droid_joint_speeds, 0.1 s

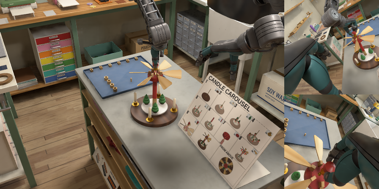R joints 88 8 -111 88 102 -104 -161, 410 -45 291, -1 0 -100, -50 -86 0, 21, tips 15 28 124, 24 65 125, 6 64 124, -11 42 56. L joints 45 102 -49 120 136 -53 -62, 400 344 460, 7 -16 -98, -40 90 -18, 96, tips 15 12 123, 21 -106 124, 4 -106 125, -13 -107 122. Torso joints 687. Base. Camera 1013 968 956, -38 -72 -58, -88 47 -1

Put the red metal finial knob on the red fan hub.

[-0.04, -0.05, -0.05, -0.02, -0.08, 0.04, 0.05, 0.93, 0.000, 0.000, 0.000, 0.000, 0.000, 0.000, 0.000, 0.000, 0.000, 0.000, 0.000, 0.000, 0.00, 0.00, 0.00, 0.00, 0.00, 0.00, 0.00, 0.00, 0.000, 0.000, 0.000, 0.000, 0.000, 0.000, 0.000, 0.000, 0.000, 0.000, 0.000, 0.000, 0.000, 0.000, 0.000, 0.00]
